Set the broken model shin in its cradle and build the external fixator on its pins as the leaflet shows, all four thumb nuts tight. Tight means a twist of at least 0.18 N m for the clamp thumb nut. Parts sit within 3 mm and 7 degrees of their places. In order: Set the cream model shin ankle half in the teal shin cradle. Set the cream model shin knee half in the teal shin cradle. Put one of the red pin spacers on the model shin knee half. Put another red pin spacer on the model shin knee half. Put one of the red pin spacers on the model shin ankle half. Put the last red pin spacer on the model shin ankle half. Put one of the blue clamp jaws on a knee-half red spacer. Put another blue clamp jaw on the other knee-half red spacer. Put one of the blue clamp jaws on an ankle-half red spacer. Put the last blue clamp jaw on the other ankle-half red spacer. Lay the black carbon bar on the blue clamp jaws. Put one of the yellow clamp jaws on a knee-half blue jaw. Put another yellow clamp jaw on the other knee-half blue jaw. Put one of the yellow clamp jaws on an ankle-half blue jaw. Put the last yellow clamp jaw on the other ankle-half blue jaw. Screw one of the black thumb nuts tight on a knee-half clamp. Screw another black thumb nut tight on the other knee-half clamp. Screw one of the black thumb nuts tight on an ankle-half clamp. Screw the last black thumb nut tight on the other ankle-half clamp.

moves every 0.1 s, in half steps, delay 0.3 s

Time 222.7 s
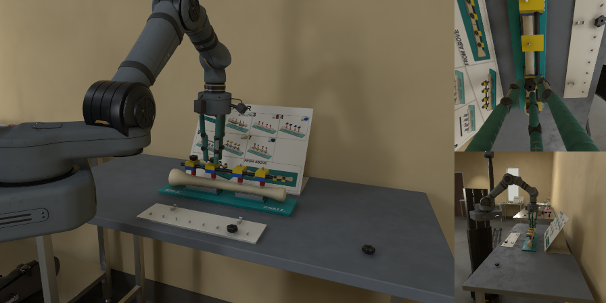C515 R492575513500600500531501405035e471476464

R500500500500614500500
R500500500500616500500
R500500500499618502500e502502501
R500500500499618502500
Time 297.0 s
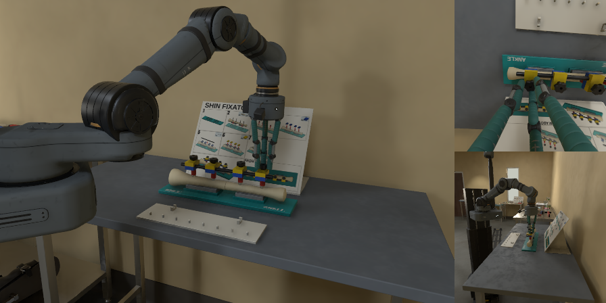C515 R529576498500600500400500491024e492487454

R500500500500618500500e501504498
R500500500500616500500
R500500500500618500500
R500500500499618502500
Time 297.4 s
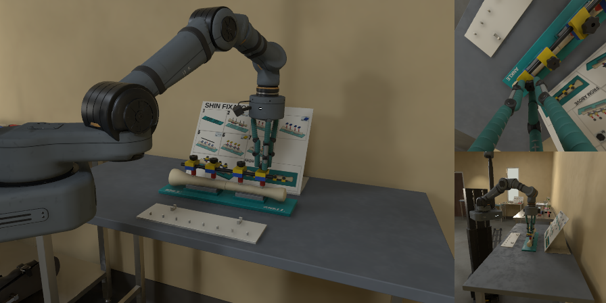C515 R529576498500600500423500564024e492487455

R500500500499618502500
R500500500500620500500
R500500500500618500500
R500500500500618500500
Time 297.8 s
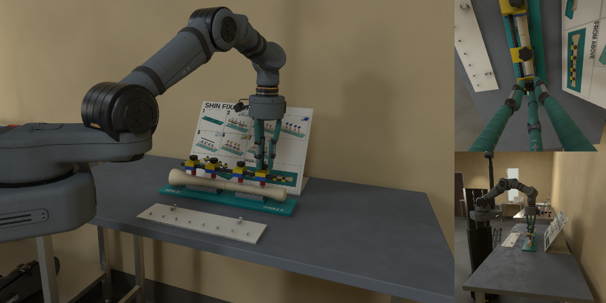C515 R529576498500600500501500600024e492487455

R500500500500618500500e503504499
R500500500500616500500
R500500500500618500500
R500500500499618502500
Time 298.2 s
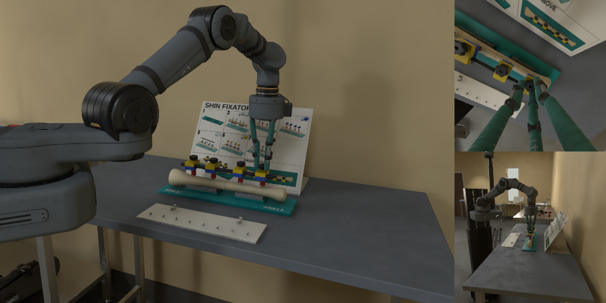C515 R529576498500600500579500562024e492486455

R500500500499618502500
R500500500500614500500
R500500500500592500500
R500500500500558500514
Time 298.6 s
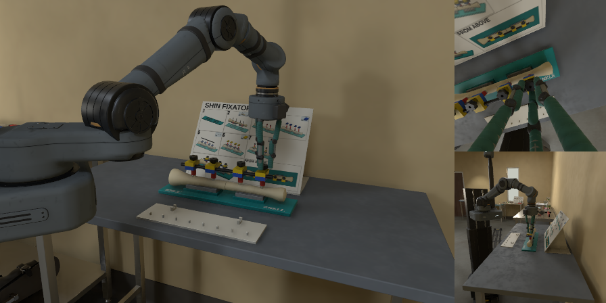C515 R529576498500600500597500477024e492486455

R500500500500510500511
R498500499500464500500
R498500499500422500500
R500500500500394500500
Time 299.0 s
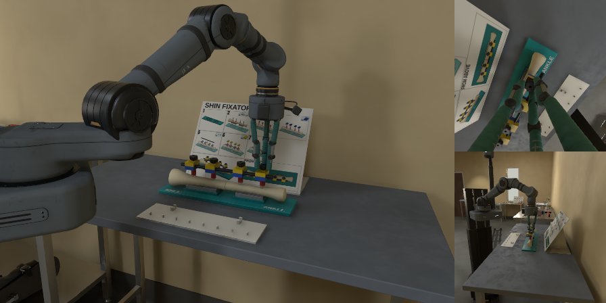C515 R529576498500600500570500428029e492485455

R500500500500384500500e503508497
R500500500500382500500
R500500500500382500500
R499498502502382501500
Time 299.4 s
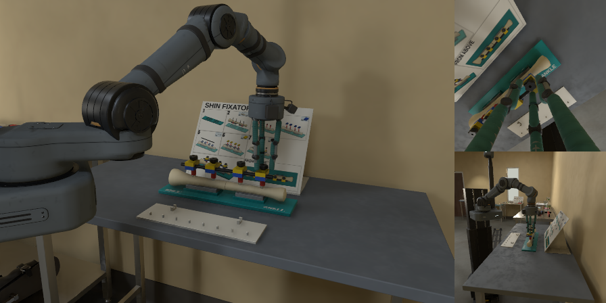C515 R529576498500600500598500483035e492486455

R499500502500382500500
R503500499500382500500
R500500500500382500500
R500500500502382501500
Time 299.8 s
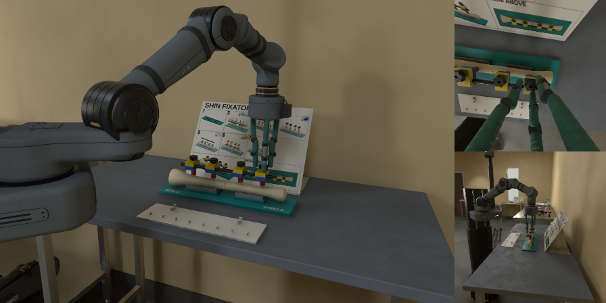C515 R528576499500600500575500566035e492486455

R500500500500380500500
R501500498500382500500
R500500500500384500500e501508496
R500500500500384500500
